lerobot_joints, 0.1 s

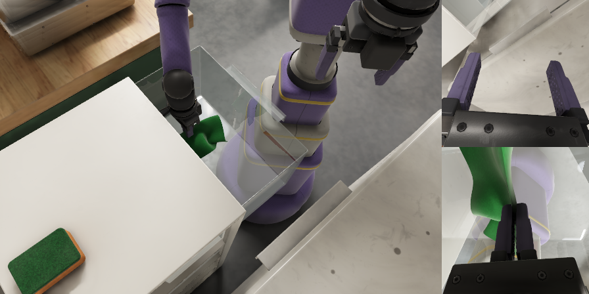R joints -21 45 -16 86 44 -47 53, 164 -298 727, 8 8 -99, -70 -70 -12, 2. L joints 96 6 -72 102 97 -107 98, 273 -52 1135, 0 0 -100, 0 100 0, 68. Torso joints 444. Camera 559 -212 1464, -44 0 -90, -9 100 5
{"right_j1.pos": -21.4, "right_j2.pos": 44.5, "right_j3.pos": -15.7, "right_j4.pos": 86.5, "right_j5.pos": 44.1, "right_j6.pos": -47.0, "right_j7.pos": 52.6, "right_grip.pos": 3, "left_j1.pos": 95.9, "left_j2.pos": 6.1, "left_j3.pos": -72.4, "left_j4.pos": 102.2, "left_j5.pos": 97.0, "left_j6.pos": -106.8, "left_j7.pos": 97.7, "left_grip.pos": 100, "t1.pos": 444.1}

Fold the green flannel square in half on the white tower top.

{"right_j1.pos": -22.6, "right_j2.pos": 48.9, "right_j3.pos": -14.5, "right_j4.pos": 99.9, "right_j5.pos": 39.9, "right_j6.pos": -59.7, "right_j7.pos": 61.1, "right_grip.pos": 0, "left_j1.pos": 95.9, "left_j2.pos": 6.1, "left_j3.pos": -72.4, "left_j4.pos": 102.2, "left_j5.pos": 97.0, "left_j6.pos": -106.8, "left_j7.pos": 97.7, "left_grip.pos": 100, "t1.pos": 444.1}
